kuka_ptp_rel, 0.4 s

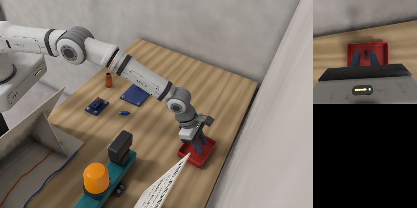R joints 1 73 40 0 35 -166, 924 -12 39, 51 -1 -86, -22 -97 -12, 27. Torso joints 498. Base. Camera 873 -671 852, -15 70 -70, 96 28 8

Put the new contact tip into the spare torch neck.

PTP_REL {A1 -0.38, A2 -13.03, A3 13.62, A4 -0.35, A5 -0.57, A6 0.61}
